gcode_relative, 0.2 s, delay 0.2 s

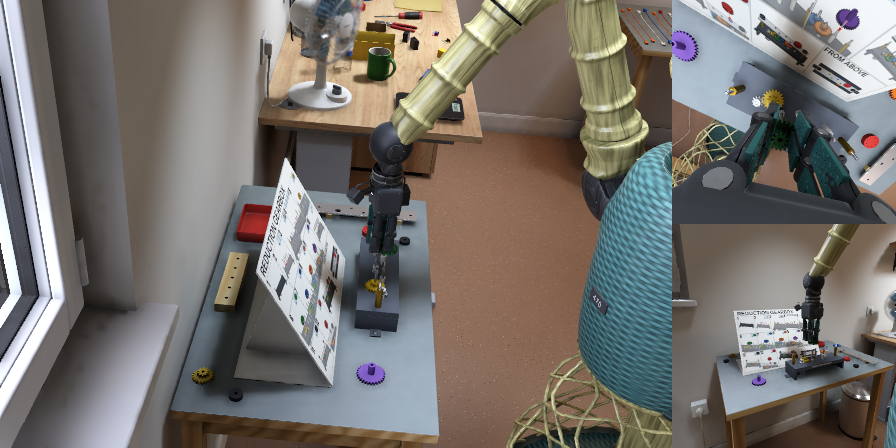R 578 -258 162, 0 0 -100, -6 -100 0, 22. Camera 1021 1069 1123, -21 -81 -55, -98 21 7

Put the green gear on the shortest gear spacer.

G91 G1 X0.1 Y-0.4 Z-6.9 A0.0 B0.0 C0.0 S16.7
